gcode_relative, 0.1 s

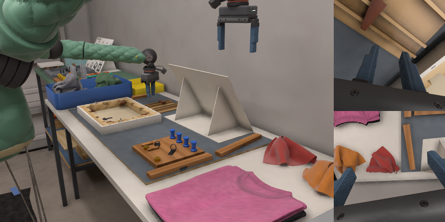R 704 -458 409, 0 0 -100, 0 100 0, 110. L 938 312 80, 0 0 -100, -96 -29 0, 32. Base. Camera -107 -1094 530, 61 74 -30, 76 -64 -4

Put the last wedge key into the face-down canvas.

T2 G91 G1 X11.9 Y-8.5 Z-1.9 A-0.4 B0.3 C-6.8 S32.3
